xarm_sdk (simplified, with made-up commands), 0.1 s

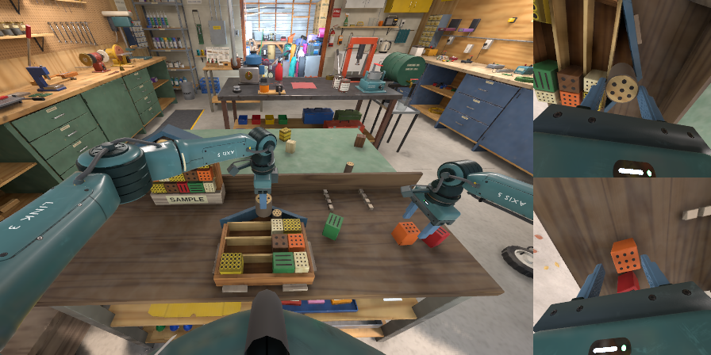R 471 -468 94, 0 0 -100, 100 5 0, 64. L 543 12 141, 0 -1 -100, 100 2 0, 55. Base. Head 0 40. Camera 114 0 586, 77 0 -64, 0 -100 0
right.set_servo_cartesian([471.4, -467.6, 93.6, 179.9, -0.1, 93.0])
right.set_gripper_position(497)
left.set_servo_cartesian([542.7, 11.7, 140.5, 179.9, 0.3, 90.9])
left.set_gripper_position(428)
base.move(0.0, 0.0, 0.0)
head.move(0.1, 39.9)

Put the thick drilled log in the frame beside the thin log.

right.set_servo_cartesian([471.3, -467.5, 93.5, 179.9, -0.1, 93.0])
left.set_servo_cartesian([542.7, 11.8, 135.2, 179.8, 0.4, 90.9])
left.set_gripper_position(352)
base.move(-0.1, -0.1, 0.0)
